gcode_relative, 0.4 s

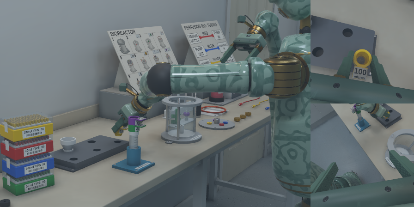R 377 -125 315, 27 71 -65, 92 -40 -5, 110. L 684 154 84, 69 -2 -72, -2 -100 0, 35. Base. Camera -327 1519 566, 52 -82 -23, -84 -54 2

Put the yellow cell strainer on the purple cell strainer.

T2 G91 G1 X-40.5 Y31.9 Z66.5 A0.0 B0.0 C0.0 S0.4
